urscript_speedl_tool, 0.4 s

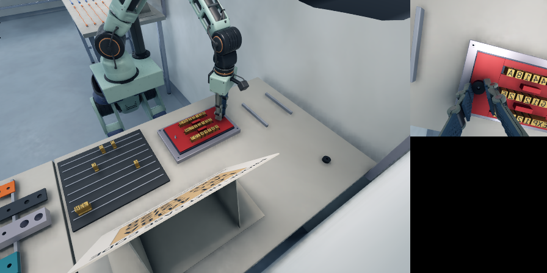R 65 565 608, 0 100 0, -47 0 -88, 24. Base. Camera 618, 1 76 65, 100 -1 0

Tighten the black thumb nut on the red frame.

speedl(in_tool([0.000, 0.000, 0.000, 0.00, -0.02, 0.00]), a=5)
rq_move(183)
set_base([0.000, 0.000, 0.000])
